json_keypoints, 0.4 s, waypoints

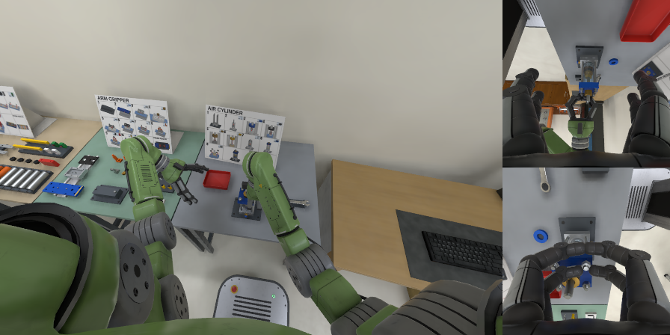R 434 41 153, 0 1 -100, -100 -1 0, 0, tips 18 -6 129, 18 4 129, -18 11 131, -18 -12 131. L 449 281 202, 0 -65 -76, 100 0 0, 126, tips 18 74 147, 18 -74 147, -18 -74 147, -18 74 147. Base. Camera 103 12 847, 58 8 -81, 14 -99 0
{"right": {"points": [434.0, 40.3, 272.9, 444.1, 41.6, 153.0, 424.1, 41.3, 152.9], "thumb": [18.4, -6.4, 129.3], "index": [18.4, 4.1, 129.3], "middle": [-18.4, 10.9, 131.3], "ring": [-18.4, -12.5, 131.0]}, "left": {"points": [448.9, 358.3, 293.4, 521.6, 280.6, 201.7, 375.5, 281.1, 201.9], "thumb": [18.4, 74.0, 146.6], "index": [18.4, -74.1, 146.5], "middle": [-18.4, -74.1, 146.5], "ring": [-18.4, 74.1, 146.5]}, "base": [0.0, 0.0, 0.000]}

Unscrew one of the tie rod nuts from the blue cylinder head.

{"right": {"points": [436.6, 40.7, 272.1, 453.9, 41.6, 152.1, 419.6, 41.5, 152.1], "thumb": [18.4, -15.4, 130.3], "index": [18.4, 15.1, 130.3], "middle": [-18.4, 15.9, 130.3], "ring": [-18.4, -15.5, 130.0]}, "left": {"points": [450.0, 358.1, 293.1, 522.6, 280.7, 201.1, 376.5, 281.1, 201.4]}, "base": [0.1, 0.0, 0.000]}
